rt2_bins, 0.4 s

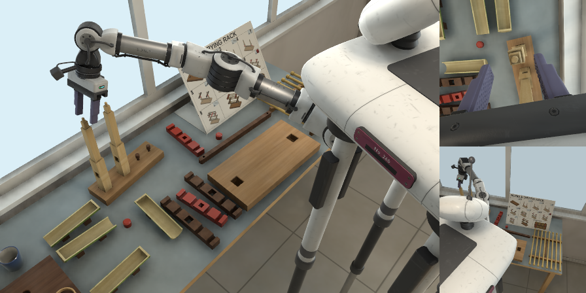R 637 600 349, -15 30 -94, 90 43 -1, 52. Base. Camera -287 663 1100, 61 -32 -72, -47 -88 0

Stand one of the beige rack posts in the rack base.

0 129 129 127 128 128 128 133 128 128 128
